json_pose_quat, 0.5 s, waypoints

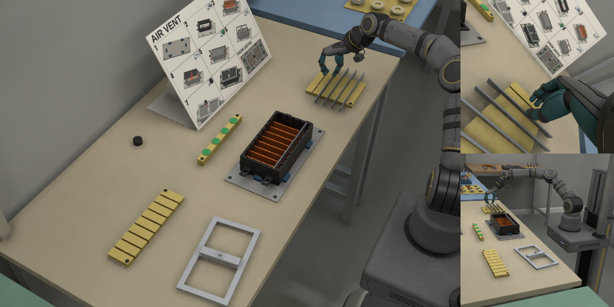R 499 -362 922, 0 0 -100, 100 0 0, 13, tips 13 26 105, 20 52 106, 6 52 105. Base. Camera 76 924 1922, 36 -60 -71, -86 -50 -2
{"arm": {"position": [0.499, -0.362, 0.922], "rotation": [0.000, -0.709, -0.706, 0.002], "gripper": 0.013, "thumb": [0.013, 0.026, 0.105], "index": [0.020, 0.052, 0.106], "middle": [0.006, 0.052, 0.105]}, "base": [0.000, 0.000, 0.000]}

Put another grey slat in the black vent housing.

{"arm": {"position": [0.499, -0.365, 0.884], "rotation": [-0.002, -0.709, -0.705, 0.004], "middle": [0.006, 0.051, 0.105]}}
